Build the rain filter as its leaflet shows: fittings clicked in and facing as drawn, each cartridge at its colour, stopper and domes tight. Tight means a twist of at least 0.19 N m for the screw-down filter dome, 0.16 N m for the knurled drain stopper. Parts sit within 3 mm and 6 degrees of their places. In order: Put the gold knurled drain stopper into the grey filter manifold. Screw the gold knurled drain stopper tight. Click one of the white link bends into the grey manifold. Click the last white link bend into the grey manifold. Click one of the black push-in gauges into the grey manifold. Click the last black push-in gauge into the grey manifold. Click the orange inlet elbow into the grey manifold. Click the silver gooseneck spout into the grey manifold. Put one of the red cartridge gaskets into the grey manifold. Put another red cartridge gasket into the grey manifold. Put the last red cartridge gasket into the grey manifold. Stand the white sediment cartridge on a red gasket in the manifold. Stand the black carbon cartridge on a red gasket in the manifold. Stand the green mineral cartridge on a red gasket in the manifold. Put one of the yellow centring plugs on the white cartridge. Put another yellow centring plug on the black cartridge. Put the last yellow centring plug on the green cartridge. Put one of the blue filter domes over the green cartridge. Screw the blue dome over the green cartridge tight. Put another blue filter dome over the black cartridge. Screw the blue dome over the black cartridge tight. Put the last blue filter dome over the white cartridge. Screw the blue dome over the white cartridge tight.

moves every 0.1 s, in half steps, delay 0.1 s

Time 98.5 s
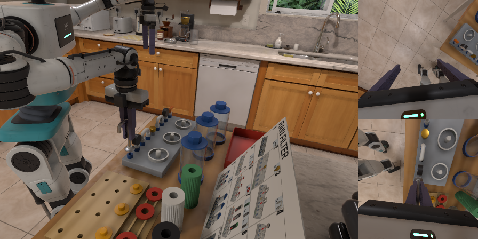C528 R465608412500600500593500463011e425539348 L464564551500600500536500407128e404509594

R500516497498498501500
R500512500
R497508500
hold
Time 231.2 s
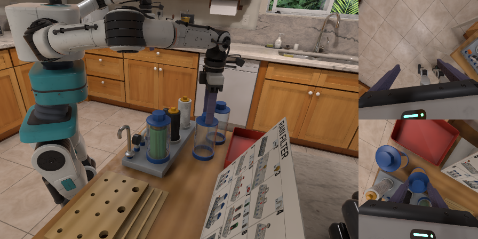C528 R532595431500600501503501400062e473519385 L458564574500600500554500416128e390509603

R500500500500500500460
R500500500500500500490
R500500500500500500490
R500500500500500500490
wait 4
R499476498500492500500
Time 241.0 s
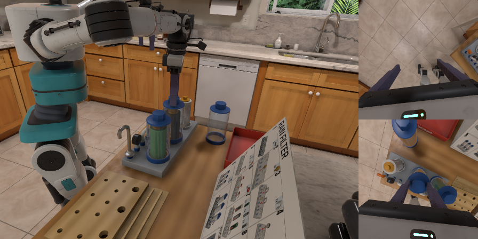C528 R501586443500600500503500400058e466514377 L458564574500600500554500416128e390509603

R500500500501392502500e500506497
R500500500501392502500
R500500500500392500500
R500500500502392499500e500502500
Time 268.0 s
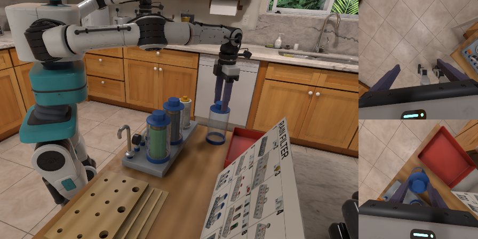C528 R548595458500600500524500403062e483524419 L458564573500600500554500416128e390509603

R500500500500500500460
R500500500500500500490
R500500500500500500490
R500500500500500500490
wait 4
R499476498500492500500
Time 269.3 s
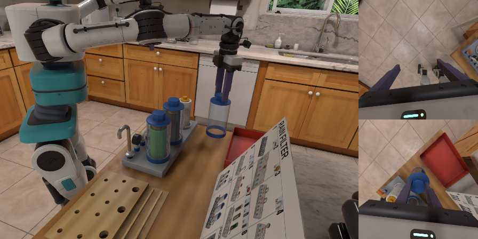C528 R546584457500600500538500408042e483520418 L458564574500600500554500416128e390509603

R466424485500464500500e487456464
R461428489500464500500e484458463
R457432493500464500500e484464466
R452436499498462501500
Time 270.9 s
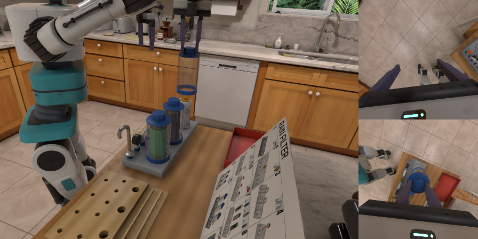C528 R513547471500600500600500494042e475500409 L458564574500600500554500416128e390509603

R498572504501488502500e510528484
R499582498e508528482
R499584498500500500500e510532484
R500584500e511534488
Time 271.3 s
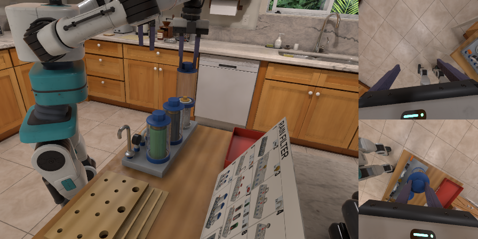C528 R512566472500600501600500502042e478508406 L458564573500600500554500416128e390509603

R500584500e509530492
R500572500
R500554500
R500528500
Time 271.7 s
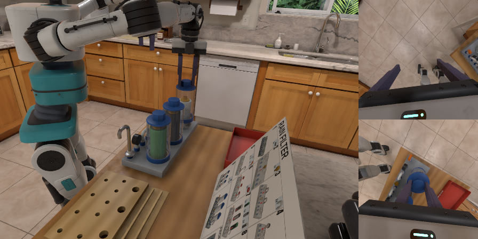C528 R512580472500600500600500502042e479513405 L458564573500600500554500416128e390509603

hold
R500498500
hold
R500500500
R500506500
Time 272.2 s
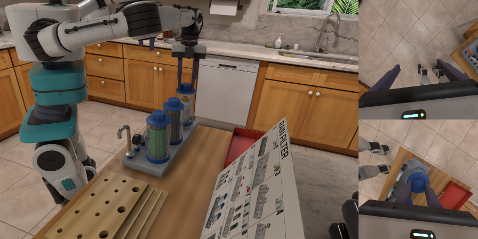C528 R512583472500600500600500502042e479515404 L458564574500600500554500416128e390509603

R499512498
R499514498
R499512498
R500510500
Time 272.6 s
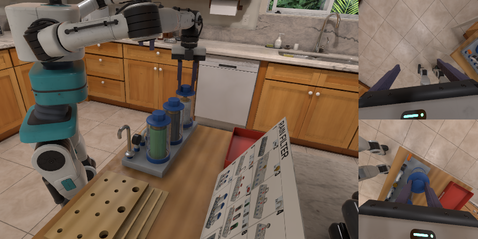C528 R512585472500600501600500502042e480516404 L458564573500600500554500416128e390509603

hold
hold
R499510498
R499510498500494500500
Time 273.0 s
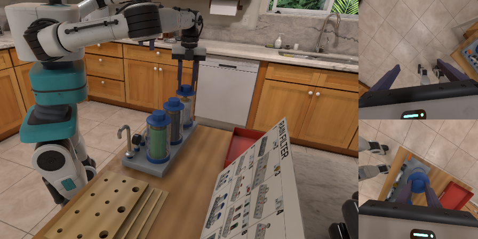C528 R512585472500600500600500502042e480516405 L458564573501600500554500416128e390509603

R499510498500470500500
R499510498500450500500
R502510499500462500500
hold
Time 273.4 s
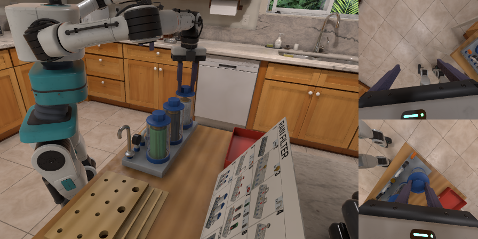C528 R512586472500600500597500524043e480517404 L458564573500600500554500416128e390509603

hold
hold
R500504500500534500500e498492501
R498504501500578500500
R498504501498602501500
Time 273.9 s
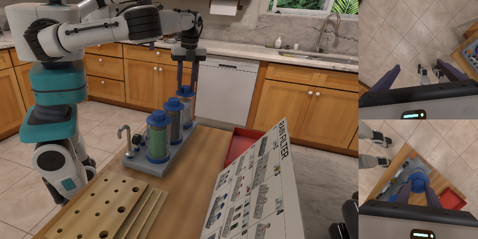C528 R512586472500600500599500515042e480516404 L458564573500600500554500416128e390509603

R498504501498606501500e498490504
R498504501498606501500
R498504501498606501500e497488503
R498504501498606501500
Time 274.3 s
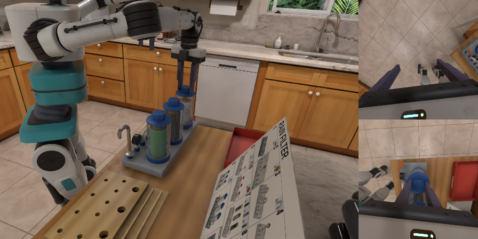C528 R512586472500600501581500441042e479515404 L458564573500600500554500416128e390509603

R498504501500606503500
R500502503500606503500e498488507
R500502503500606503500
R500502503500606503500
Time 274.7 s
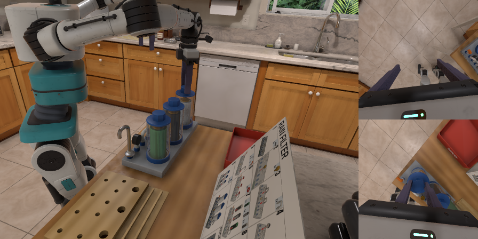C528 R512586472500600500505500400042e479511405 L458564573500600500554500416128e390509603

R500502503500604503500e497486505
R501502502500604503500
R501502502498604501500
R501502502498604501500e495486507
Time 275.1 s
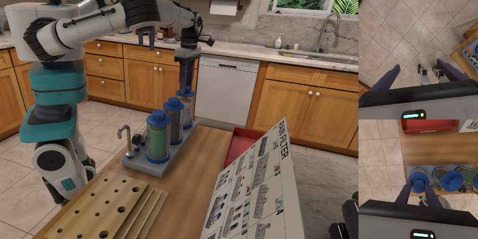C528 R512586472500600500432500427042e478509406 L458564573500600500554500416128e390509603

R501502502498604501500
R501502502498606501500e495484510
R501502502500598503500
R501502502500560503500
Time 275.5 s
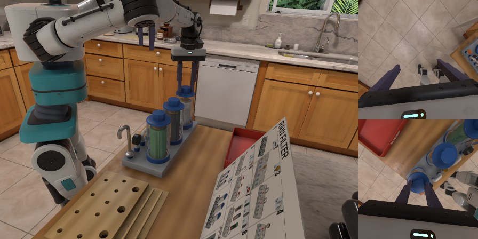C528 R512586472500600500401500487042e477506407 L458564573500600500554500416128e390509603

R501502502500522503500
hold
hold
R501502502500498503515
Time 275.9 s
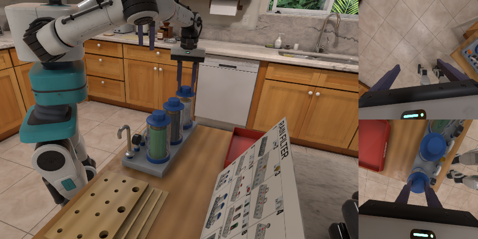C528 R512586472500600500401500514042e477505407 L458564573501600500554500416128e390509603

hold
hold
hold
hold
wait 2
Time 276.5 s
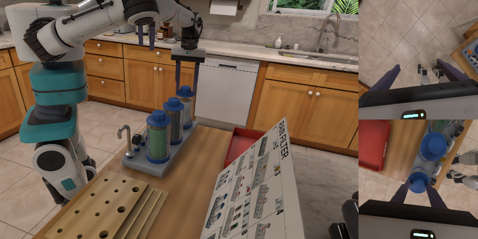C528 R513586473500600500401499514057e477506408 L458564574500600500554500416128e390509603

R499500498500500500500
hold
R500500500
hold
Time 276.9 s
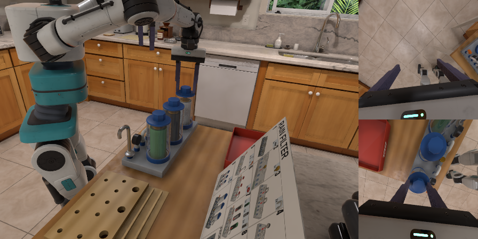C528 R512586472499600500401499514057e477506407 L458564574500600500554500416128e390509603

R500500500500492500500
R500500500500456500500e502502499
R500500500500416500500
R500500500500396500500
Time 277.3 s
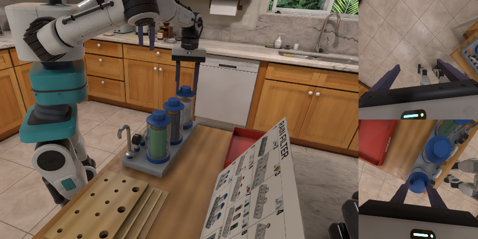C528 R512586473499600500400499491057e477506407 L458564573500600500554500416128e390509603

R499500498500392500500e503514495
R499500498502392499500
R498500501502394499500
R500500500500394500500e503508500
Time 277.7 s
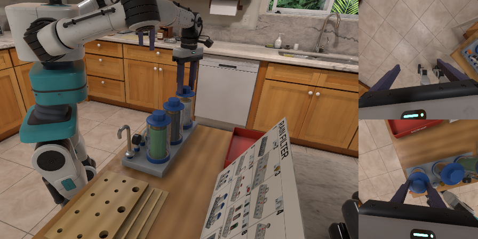C528 R512586472500600501438500421057e478509406 L458564574500600500554500416128e390509603

R500500500500392500500
R500498500500392500500
R499500498500394500500e503512497
R500502500500394500500
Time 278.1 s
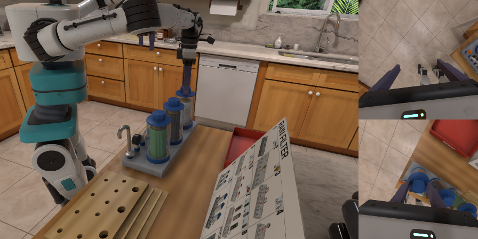C528 R512586472499600500514501401057e479512405 L458564574500600500554500416128e390509603

R500500500500392500500
R502500499500392500500e502508499
R502500499502394499500
R501500502502394499500
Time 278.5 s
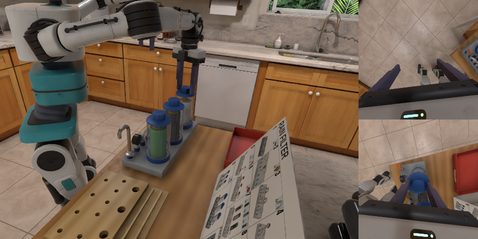C528 R512586472499600501587501451057e479515405 L458564574500600500554500416128e390509603

R500500500500392500500e503508500
R500500500500392500500
R500500500502394499500
R500500500502394499500e502508499
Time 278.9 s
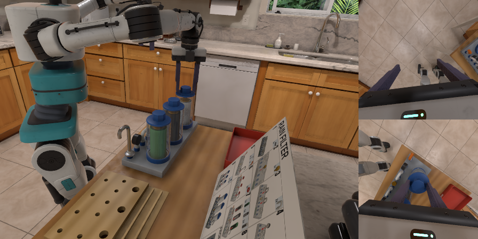C528 R512586472499600500598501520057e480517405 L458564574500600500554500416128e390509603

R500500500500394500500
R500500500500392500500e501504502
R500500500502392499500
R500500500502394499500
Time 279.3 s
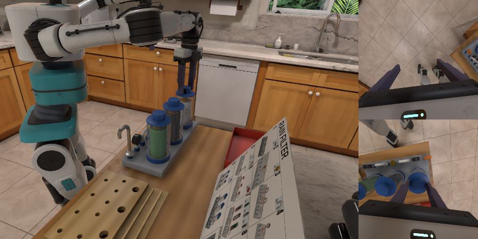C528 R512586472499600500553500585057e480519404 L458564574500600500554500416128e390509603

R500500500500394500500e500504500
R500500500500392500500
R501500502502392499500
R500500500502394499500e502508499
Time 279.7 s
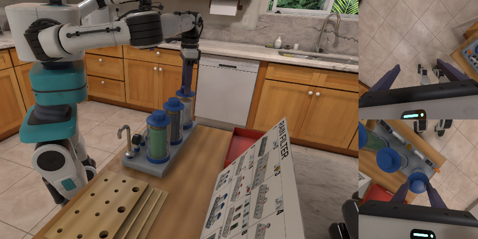C528 R512586472499600500475500597057e481520404 L458564574500600500554500416128e390509603

R499500498500400500500
R500500500500438500500
R500500500500478500500
hold
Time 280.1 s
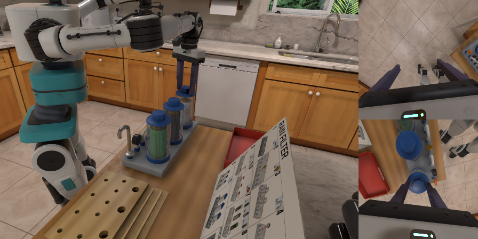C528 R512586472499600500426500567057e481522404 L458564574500600500554500416128e390509603

R500500500
R501500502500502500460
R501500502500502500460
R500500500500500500460
hold
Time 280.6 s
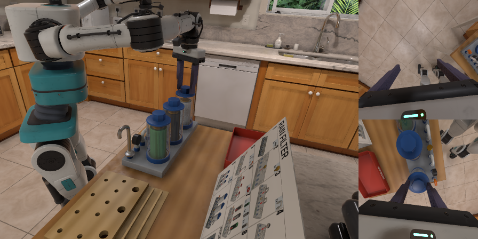C528 R512586472499600500426500568057e481522404 L458564574500600500554500416128e390509603

R500500500501500502460
R500500500501500502490
R500500500500500500490
R500500500501500502490
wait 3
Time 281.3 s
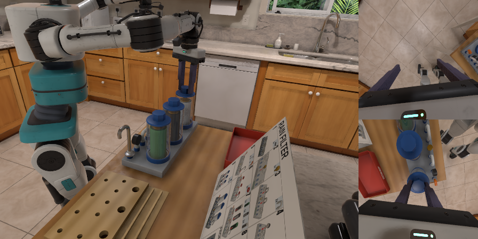C528 R512586472500600500426500568043e481522404 L458564574500600500554500416128e390509603

hold
R500500500500546500500e497492497
R500500500500590500500
R500500500500606500500
R500500500500608500500e499494498
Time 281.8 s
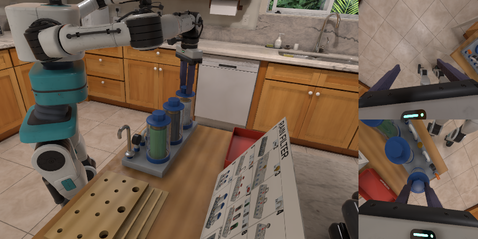C528 R512586472500600500461500592043e481521404 L458564573500600500554500416128e390509603

R498502501500608500500
R498502501500608500500e497488500
R498502501500606500500
R498502501498606501500
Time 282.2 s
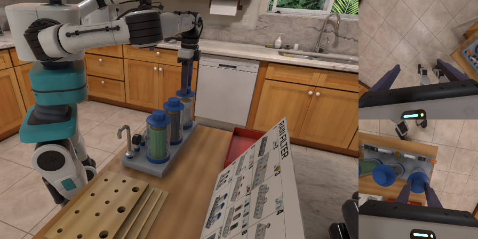C528 R512586472500600500550500587043e480519404 L458564573500600500554500416128e390509603

R498502501498608501500e498492501
R498502501498608501500
R498502501498608501500e498490504
R500502503500608503500
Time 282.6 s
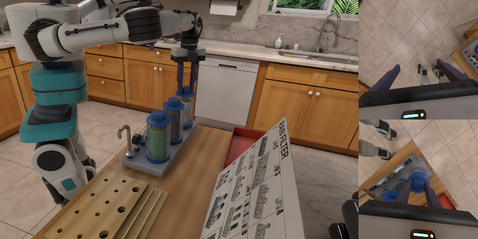C528 R512586472500600500595500533043e480518404 L458564573500600500554500416128e390509603

R500502503500606503500e498490504
R500502503500606503500
R500502503500608503500
R500502503500608503500e498490504
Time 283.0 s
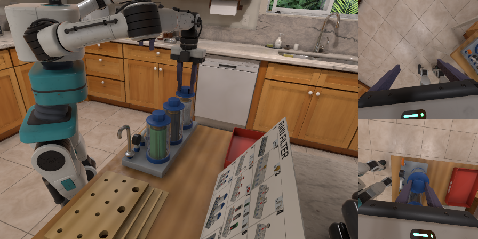C528 R512586472500600500589500454043e479515404 L458564573501600500554500416128e390509603

R501502502500608503500
R501502502500608503500
R501502502501608502500e497488503
R501502502501608502500
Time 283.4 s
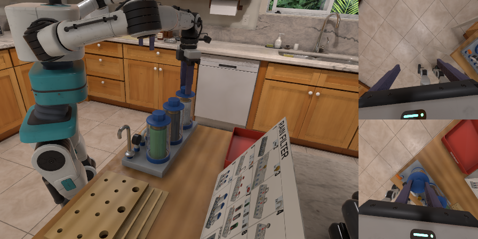C528 R512586472500600500527500404043e479514405 L458564573500600500554500416128e390509603

R501502502501608502500
R501502502501606502500e497488503
R501502502501606502500
R501502502500608500500
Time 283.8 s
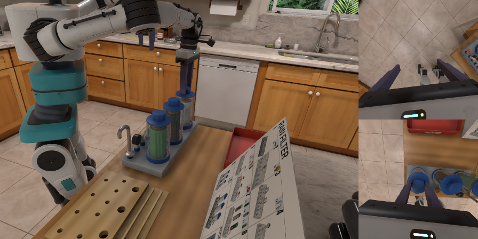C528 R512587472500600500449500414043e478511406 L458564573500600500554500416128e390509603

R500502500500608500500e495486504
R500502500500608500500
R500502500500608500500e494484502
R500502500500600500500
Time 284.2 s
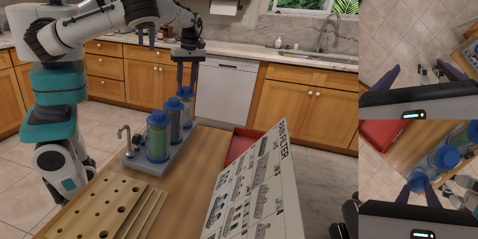C528 R512587472500600500402500479043e478508407 L458564574500600500554500416128e390509603

R500502500500562500500
hold
hold
R500502500500500500500
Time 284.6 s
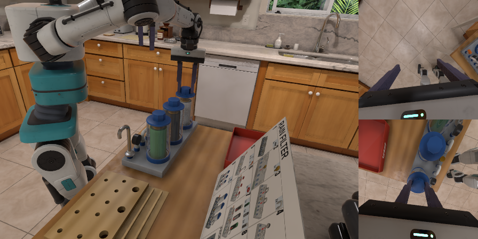C528 R512587472500600500401500516043e477506407 L458564573500600500554500416128e390509603

hold
R500502500500500500515
hold
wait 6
R500500500500454500500e502504499
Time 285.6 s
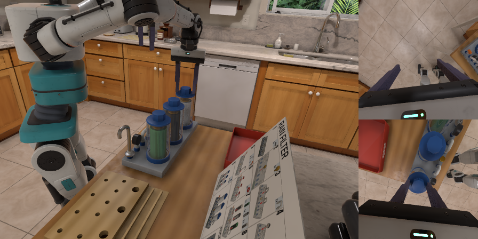C528 R512587472500600500401500516058e477506407 L458564574500600500554500416128e390509603

R500500500500410500500
R500500500500394500500e505514496
R500500500500392500500
R500500500500392500500
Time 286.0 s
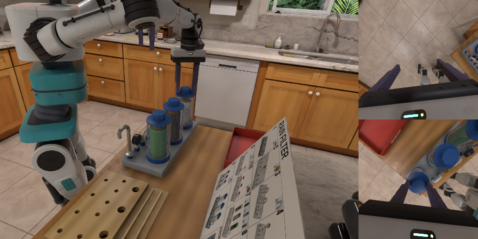C528 R512587472500600500411500454058e478509406 L458564573500600500554500416128e390509603

R500500500500392500500e503512497
R502500499500392500500
R500498500500392500500
R500500500500394500500e503510497
